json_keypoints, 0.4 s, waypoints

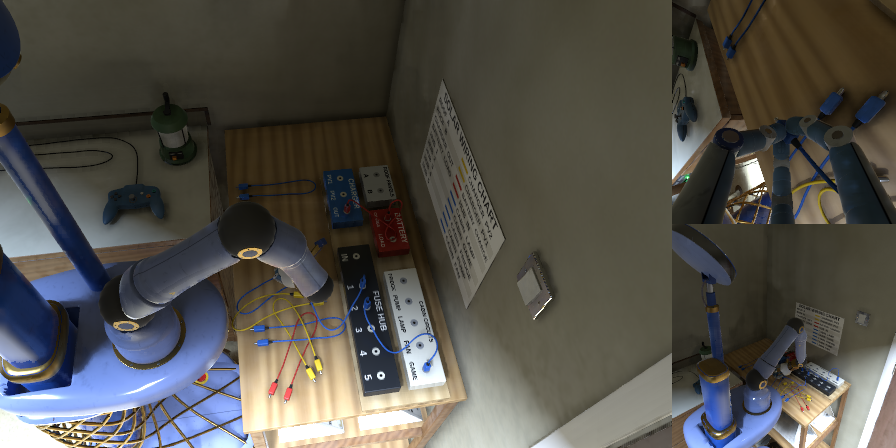R 381 195 846, -23 69 -69, 23 -65 -72, 5, tips 0 -6 143, 12 4 146, -12 3 146. Base. Camera 350 -536 2098, 12 55 -83, 99 -15 4
{"arm": {"points": [408.7, 112.3, 928.7, 377.9, 202.6, 854.9, 383.5, 186.5, 837.0], "thumb": [0.0, -6.2, 143.0], "index": [12.4, 3.6, 146.0], "middle": [-11.5, 3.3, 146.3]}, "base": [0.0, 0.0, 0.000]}

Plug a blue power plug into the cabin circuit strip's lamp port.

{"arm": {"points": [411.3, 110.4, 931.9, 379.4, 202.2, 860.1, 385.9, 183.7, 839.2], "thumb": [0.0, 5.5, 135.2], "index": [-13.6, -7.4, 128.0], "middle": [15.5, -8.7, 127.3]}, "base": [0.3, 0.4, 0.000]}
